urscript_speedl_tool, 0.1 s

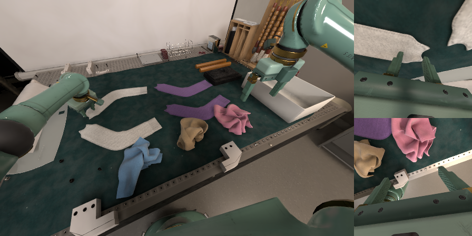R 288 264 330, 0 100 0, 97 0 23, 110. L -478 462 439, -34 93 14, -39 -1 -92, 44. Base. Camera 1291, 0 76 65, 100 0 0

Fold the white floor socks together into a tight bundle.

speedl(in_tool([0.000, 0.000, 0.000, 0.00, 0.00, 0.00]), a=5) # right
rq_move(0) # right
speedl(in_tool([0.015, -0.013, 0.022, 0.05, -0.01, 0.00]), a=5) # left
rq_move(153) # left
set_base([0.000, 0.000, 0.00])
